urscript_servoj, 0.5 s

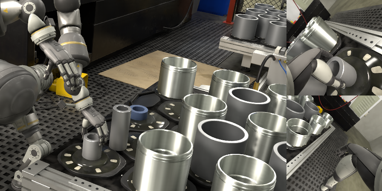R joints 19 29 -25 125 -1 -71 37, 520 -161 381, 0 0 -100, 100 0 0, 81, tips 13 -10 103, 18 89 104, 3 89 105, -11 90 102, -24 88 86. L joints 36 14 -61 48 -49 -27 101, 482 110 71, 3 1 -100, -100 8 -3, 59, tips 12 -4 106, 18 -75 105, 3 -76 105, -10 -70 103, -23 -73 92. Torso joints 141. Camera 1155 -1104 833, -35 85 -38, 90 43 13
servoj([0.3331, 0.5023, -0.4292, 2.1824, -0.0095, -1.2477, 0.6514]) # right
rq_move(0) # right
set_thumb([0.013, -0.010, 0.103]) # right
set_index([0.018, 0.089, 0.104]) # right
set_middle([0.003, 0.089, 0.105]) # right
set_ring([-0.011, 0.090, 0.102]) # right
set_little([-0.024, 0.088, 0.086]) # right
servoj([0.6348, 0.2428, -1.0616, 0.8366, -0.8578, -0.4645, 1.7558]) # left
rq_move(69) # left
set_thumb([0.012, -0.004, 0.106]) # left
set_index([0.018, -0.075, 0.105]) # left
set_middle([0.003, -0.076, 0.105]) # left
set_ring([-0.010, -0.070, 0.103]) # left
set_little([-0.023, -0.073, 0.092]) # left
set_torso([0.141])

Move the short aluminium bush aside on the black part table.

servoj([0.6385, 0.2348, -1.0584, 0.8154, -0.8775, -0.4543, 1.7744]) # left
rq_move(60) # left
set_thumb([0.012, -0.003, 0.106]) # left
set_index([0.018, -0.077, 0.105]) # left
set_middle([0.003, -0.077, 0.105]) # left
set_ring([-0.010, -0.072, 0.103]) # left
set_little([-0.023, -0.074, 0.092]) # left
